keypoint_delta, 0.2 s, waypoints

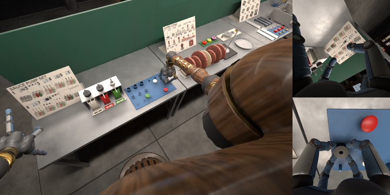R 193 941 761, 0 100 0, -97 0 24, 50, tips 0 -35 179, 34 0 179, 0 34 179, -35 0 179. L -641 691 192, -38 66 65, -86 0 -50, 57, tips 0 39 179, 146 0 158, 0 -38 179, -145 0 158. Base. Camera 1773, 0 86 52, 100 0 0

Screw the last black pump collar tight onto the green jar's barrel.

R499492499485501505515501497t500503500i497500498m501497499r503500498 L500500500496500498504500502t500500500i500500500m500500500r499500500 B500500500
